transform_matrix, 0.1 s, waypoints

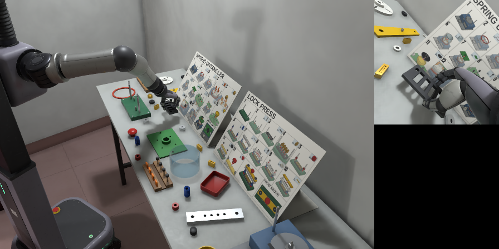R 552 -319 66, 4 10 -99, 91 -42 0, 41, tips 12 12 104, 20 66 105, 5 65 105, -8 36 47. Base. Camera -482 -1196 887, 66 49 -57, 59 -81 -2
matrix: 0.414 0.909 0.042 0.552 0.904 -0.416 0.098 -0.319 0.107 -0.003 -0.994 0.066; gripper: 0.041; thumb: 0.012 0.012 0.104; index: 0.020 0.066 0.105; middle: 0.005 0.065 0.105; ring: -0.008 0.036 0.047
base: 0.000 0.000 0.000

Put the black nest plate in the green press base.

matrix: 0.405 0.913 0.041 0.580 0.908 -0.407 0.099 -0.269 0.107 -0.002 -0.994 0.079; gripper: 0.027; thumb: 0.013 0.027 0.102; index: 0.019 0.059 0.105; middle: 0.006 0.057 0.104; ring: -0.008 0.035 0.047
